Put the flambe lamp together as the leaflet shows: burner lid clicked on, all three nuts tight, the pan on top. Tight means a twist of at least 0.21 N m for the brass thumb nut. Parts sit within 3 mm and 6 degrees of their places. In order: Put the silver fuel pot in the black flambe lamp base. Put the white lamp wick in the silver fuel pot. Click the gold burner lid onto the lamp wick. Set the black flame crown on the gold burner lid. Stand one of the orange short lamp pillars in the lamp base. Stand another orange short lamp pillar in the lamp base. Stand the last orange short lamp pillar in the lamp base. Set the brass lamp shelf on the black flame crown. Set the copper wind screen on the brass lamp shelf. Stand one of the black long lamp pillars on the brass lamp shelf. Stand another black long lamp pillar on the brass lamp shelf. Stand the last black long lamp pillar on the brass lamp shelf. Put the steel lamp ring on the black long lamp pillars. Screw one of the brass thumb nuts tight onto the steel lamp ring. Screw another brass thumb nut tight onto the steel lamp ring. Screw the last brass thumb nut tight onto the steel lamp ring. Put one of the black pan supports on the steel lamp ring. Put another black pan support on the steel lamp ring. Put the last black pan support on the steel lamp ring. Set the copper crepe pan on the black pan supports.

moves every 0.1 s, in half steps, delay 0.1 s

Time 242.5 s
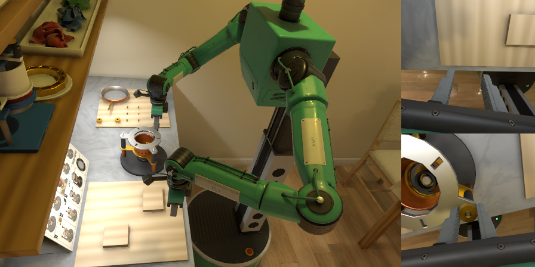C540 R485720510500600501516499599027e521682594 L512708393500600500502500600042e593635350

R502500501499604502500
R502500501499598502500
R502500501498580499500
R502500501498556499500e520516480
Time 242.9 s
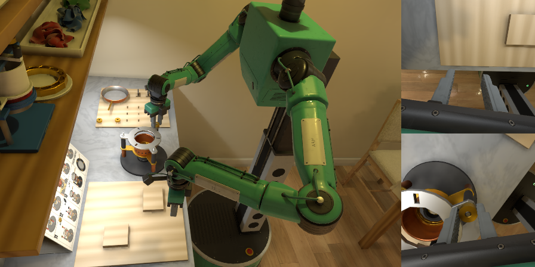C540 R485720510500600501580500561027e530690587 L513708393500600500502500600042e593635350

R502500501499532502500
hold
hold
R502500501500506500500
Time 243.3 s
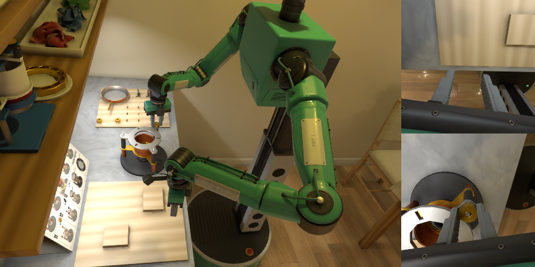C540 R485720510500600501590500543027e532691586 L512708393500600500502500600042e593635350

R502498501500514500500
R502498501500526500500
R502500501500538500500
R502500501500548500500
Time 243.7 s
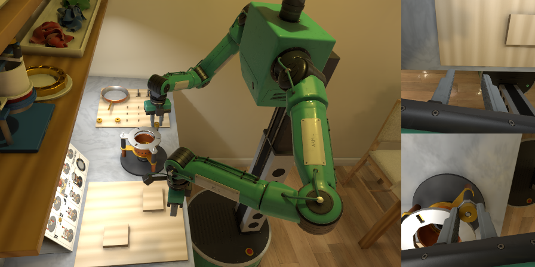C540 R485720510500600501596500529027e535693584 L512708393500600500502500600042e593635350

R502498501499558502500
R502498501499562502500e527516470
R502498501500562500500
R502498501498554499500
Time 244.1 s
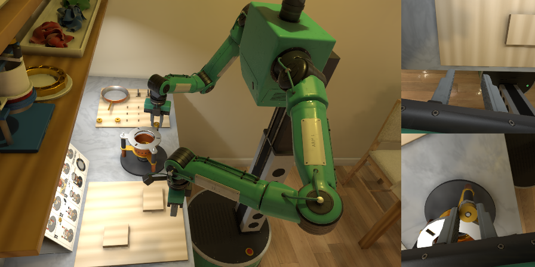C540 R486720510500600501599500486027e541697577 L512708393500600500502500600042e593635350

R502498501497544500500
R502498501499532502500
R502498501500520500500
hold
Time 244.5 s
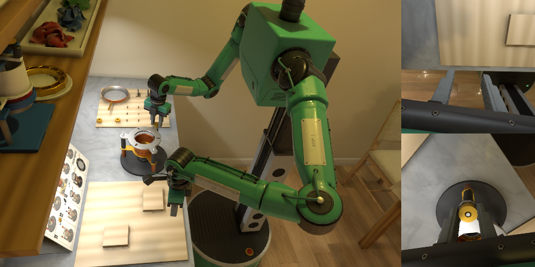C540 R486720510500600500590500457027e545699573 L513708393500600500502500600042e593635350

R502498501500502500500
hold
hold
R502500501499500502511
R502502501499498502500e492498507
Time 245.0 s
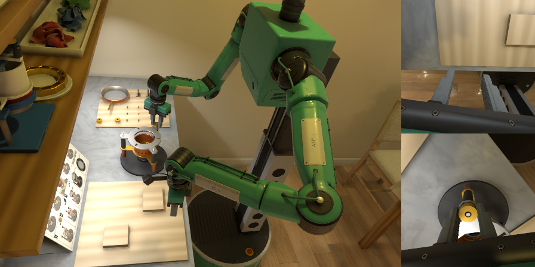C540 R486720510501600501590500456027e545699573 L512708393500600500502500600042e593635350

R502502501500488500500
R502502501500474500500
R502502501500454500500
R502502501500432500500
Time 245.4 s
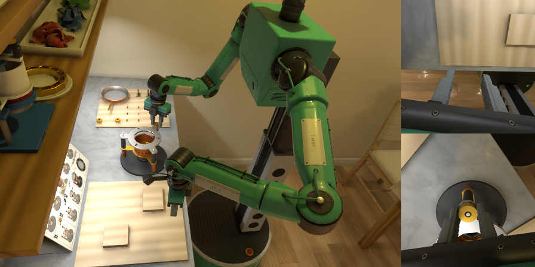C540 R486720510500600500595500468027e542698576 L512708393500600500502500600042e593635350

R500502503500412500500e454474546
R502498504500400500500
R502498504498396499500
R502498504498396499500e449462542
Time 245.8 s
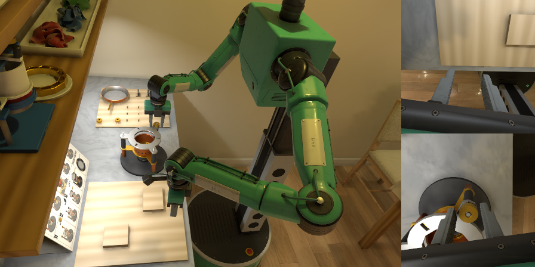C540 R485720510500600501593500535038e532692586 L512708393500600500502500600042e593635350

R502498504500396500500
R500498503500396500500
R502498501498396499500
R503498502498396499500
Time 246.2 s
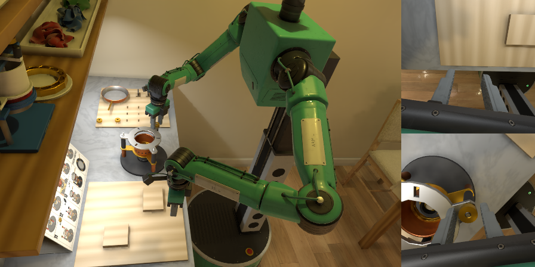C540 R485720510499600501540500592038e522683594 L512708393500600500502500600042e593635350

R502498504500394500500e455456524
R500498503500394500500
R502498501500396500500
R502498501501396498500
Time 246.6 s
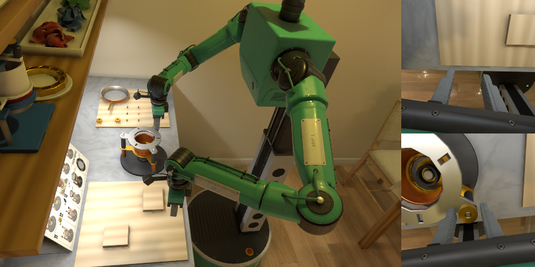C540 R485720510499600500462500593038e514674599 L512708393500600500502500600042e593635350

R502498501500396497500
R502498504498396499500
R502498504500396500500
R502498501500396500500e469458505
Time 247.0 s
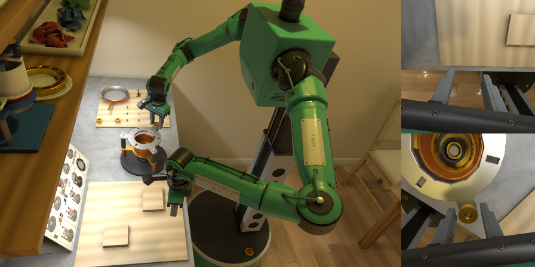C540 R486720510500600500407500538038e507666601 L512708393500600500502500600042e593635350

R502498501500394500500
R502498504500394500500
R503498502498396499500
R502498501498396499500
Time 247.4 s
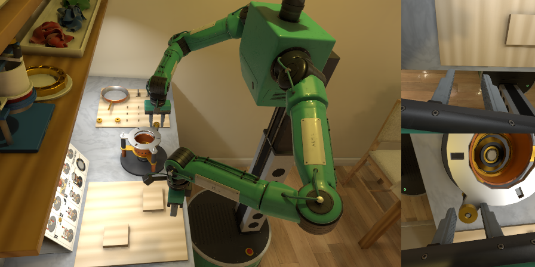C540 R486720510500600500408500460038e501658602 L512708393500600500502500600042e593635350

R500498503500396500500
R502496501500394500500
R502496501500394500500
R502498501500396500500
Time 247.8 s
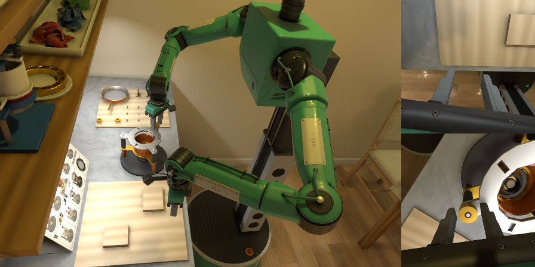C540 R486720510501600500465500406038e497651601 L512708393500600500502500600042e593635350

R502498501498396499500
R502498504498396499500e481464496
R502500504499396502500
R500498503500398500500
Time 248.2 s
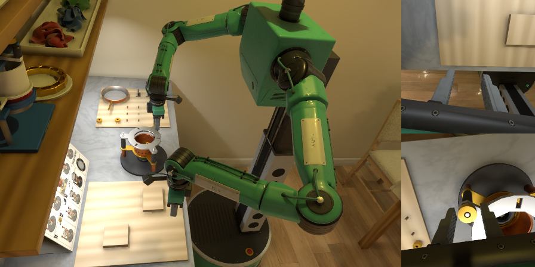C540 R485720510501600500542500409038e493643600 L512708393500600500502500600042e593635350

R500498503500406500500
R500498503498422499500
R503498502498444499500
R502498501500466500500
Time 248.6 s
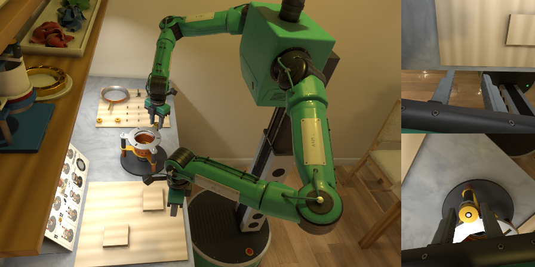C540 R485720510501600500589500454038e491639599 L512708393500600500502500600042e593635350

R502498504500484500500
R500498503
hold
R503498502500500500497
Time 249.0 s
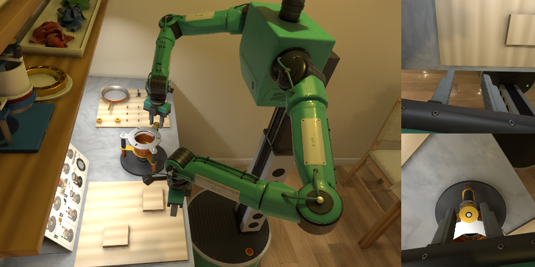C540 R485720510500600500593500464038e491638599 L512708393500600500502500600042e593635350

R503498502500500500508
R500498503500500500497
hold
R502498501500500500497
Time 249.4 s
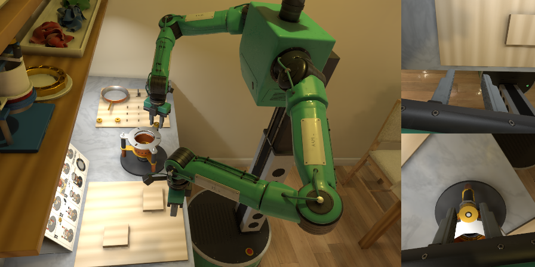C540 R485720510501600500593500464032e491638599 L512708393500600500502500600042e593635350

hold
R502500504499500502497
R502500504
R500500503500500500497
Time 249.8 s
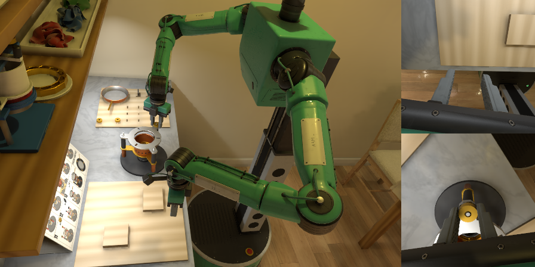C540 R485720510500600500593500464027e491638599 L513708392500600500502500600042e593635350

hold
R500500503500502500500
R500500503500510500496
R502500504500520500508
R502498504500536500500
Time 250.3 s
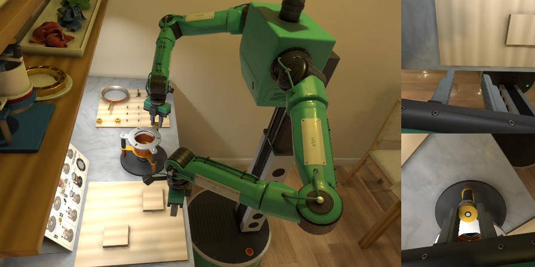C540 R485720510501600500591500459027e491639599 L512708393500600500502500600042e593635350

R502498504500552500500
R502498504500570500500
R503498502500582500500
R503498502500586500500
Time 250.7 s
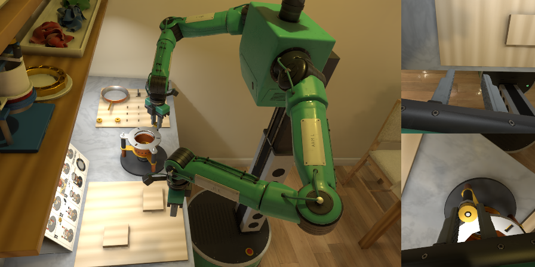C540 R485720510501600500565500424027e493643600 L512708392500600500502500600042e593635350

R503498502500588500500
R503498502502590501508e510520500
R502498501500590500500
R502500501500590500500
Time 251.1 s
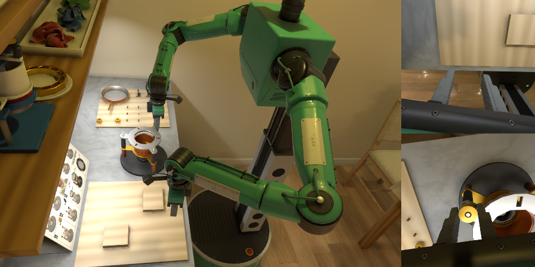C540 R486720510501600500504500400028e496648601 L512708393500600500502500600042e593634350

R502500501500590500500
R502500501500590500500
R502500501500588500500
R502500501500588500500
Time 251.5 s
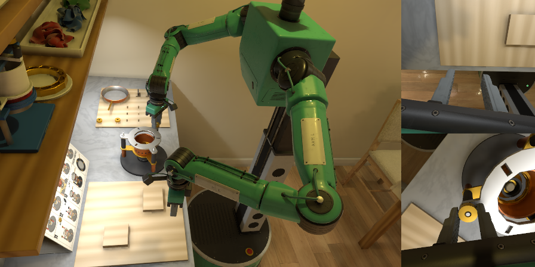C540 R485720510501600500440500420028e499655602 L512708393500600500502500600042e593635350

R502498501500586500500
R502498501500576500500
R502498501502562501500
R502498501502542501500
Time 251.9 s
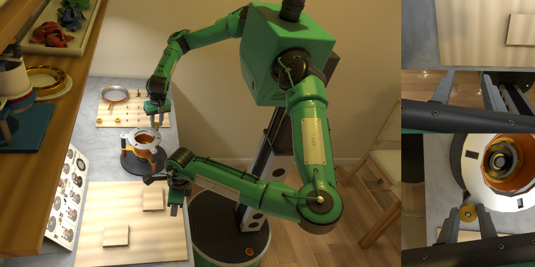C540 R486720510501600500405500468028e503660601 L512708393500600500502500600042e593635350

R500500503500526500500
R500500503500514500500
hold
hold
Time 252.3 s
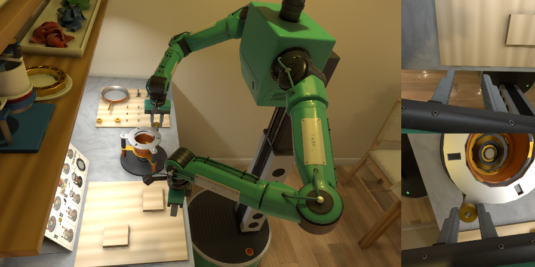C540 R486720510500600500401500485028e504661601 L513708393500600500502500600042e593635350

R500500503499500502504
hold
R500500503500504500500
R500500503500508500500
R500500503499514502500e498500499
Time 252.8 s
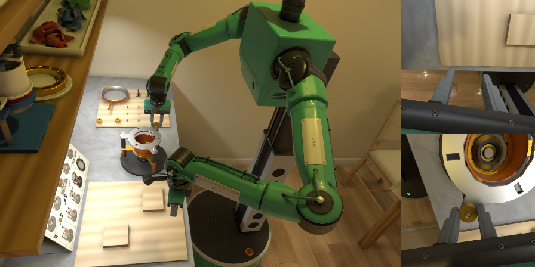C540 R486720510500600500401500489027e504662601 L513708393500600500502500600042e593635350

R502500501499520502500
R502500501500526500500
R502500501500528500504
R502500501500526500500
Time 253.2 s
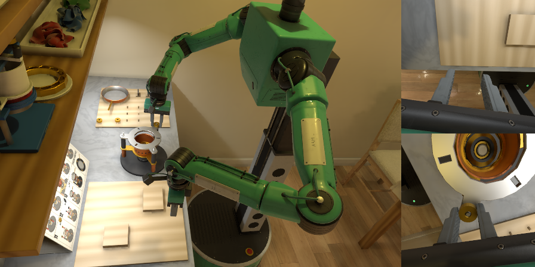C540 R486720510500600500400500505027e505663601 L512708393500600500502500600042e593635350

R502500501500524500500
R502500501500520500500
R502500501500514500500
hold
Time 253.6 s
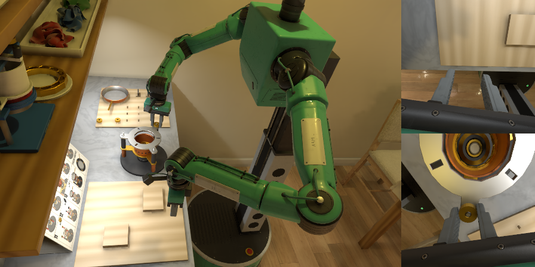C540 R486720510500600500402500519027e506664601 L512708393500600500502500600042e593635350

hold
R502500501497502500518
hold
R503500502500502500500
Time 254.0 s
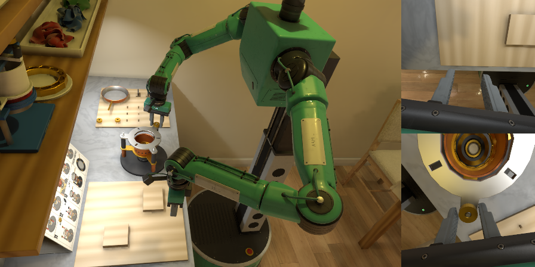C540 R485720510500600499402500519045e506664601 L512708393500600500502500600042e593635350

hold
hold
hold
R500492503
R500484503500498500500
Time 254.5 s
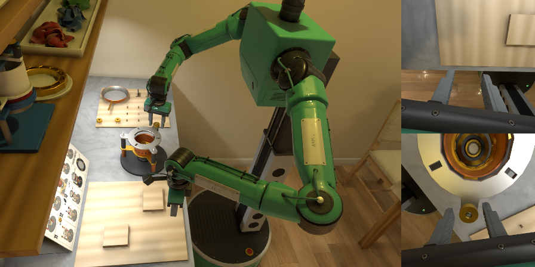C540 R485719510500600500402500520045e506664601 L512708393500600500502500600042e593635350

R498474506500494500500
R496468509500488500500
R485468516500480500500
R476474522500474500500
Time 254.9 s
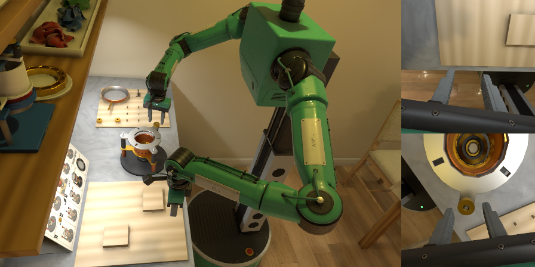C540 R483713512500600500400500508045e504661603 L512708393500600500502500600042e593635350

R470484527500470500500
R465494531500468500500
R467500531498466499500
R467502528499466502500
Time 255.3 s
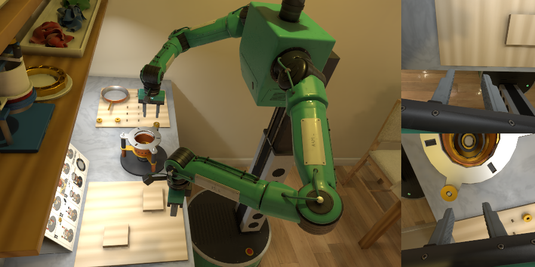C540 R476712517500600500401500486045e502656607 L512708393500600500502500600042e593635350

R470504527500466500500
R471504526500466500500
R471502526499468502500
R472502524499468502500
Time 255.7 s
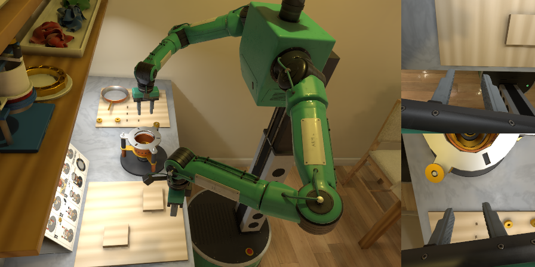C540 R468713523500600499409500459045e502652610 L512708393500600500502500600042e593635350

R473502523500466500500
R472504524500466500500
R474504525500466500500
R475504524500466500500
